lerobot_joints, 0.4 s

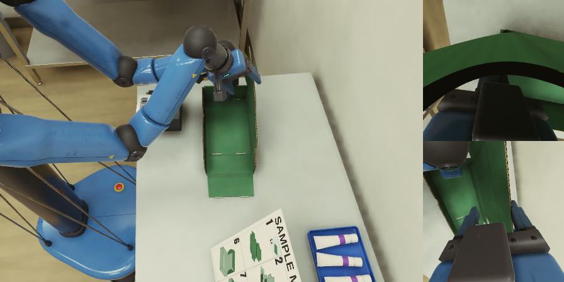R joints -26 39 104 -5 -110 -66, 626 33 1130, 52 17 -84, 85 -5 52, 70. L joints -6 27 85 -6 -108 0, 602 179 902, 8 9 -99, -6 -99 -9, 15. Torso joints 679. Base. Camera 482 -560 1827, 5 51 -86, 100 -9 0
{"right_j1.pos": -26.2, "right_j2.pos": 39.3, "right_j3.pos": 103.6, "right_j4.pos": -4.9, "right_j5.pos": -109.8, "right_j6.pos": -66.5, "right_grip.pos": 75, "left_j1.pos": -6.3, "left_j2.pos": 27.5, "left_j3.pos": 84.6, "left_j4.pos": -5.7, "left_j5.pos": -108.2, "left_j6.pos": 0.5, "left_grip.pos": 16, "t1.pos": 678.9, "forward.pos": 0.0, "left.pos": 0.0, "turn_left.pos": 0.0}

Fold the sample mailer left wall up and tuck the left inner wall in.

{"right_j1.pos": -26.1, "right_j2.pos": 39.3, "right_j3.pos": 103.2, "right_j4.pos": -4.9, "right_j5.pos": -109.5, "right_j6.pos": -66.5, "right_grip.pos": 74, "left_j1.pos": -6.8, "left_j2.pos": 27.1, "left_j3.pos": 82.5, "left_j4.pos": -7.2, "left_j5.pos": -105.9, "left_j6.pos": 1.0, "left_grip.pos": 6, "t1.pos": 678.5, "forward.pos": 0.0, "left.pos": 0.0, "turn_left.pos": 0.0}
